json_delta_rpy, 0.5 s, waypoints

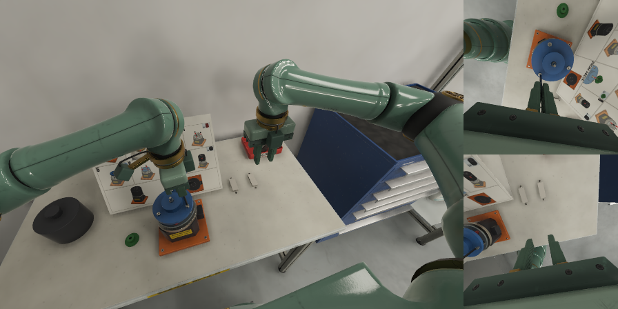R 416 -214 263, 0 0 -100, -3 -100 0, 30. L 398 18 239, 0 -1 -100, 100 5 0, 4. Base. Camera 120 -25 628, 66 -21 -72, -31 -95 0

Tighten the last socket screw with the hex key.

{"right": {"position": {"x": 0.0, "y": 0.0, "z": 0.1}}, "left": {"position": {"x": -0.4, "y": -0.9, "z": 2.6}, "rotation": {"roll": -0.1, "pitch": 0.5, "yaw": 56.1}, "grip": 0.00}}
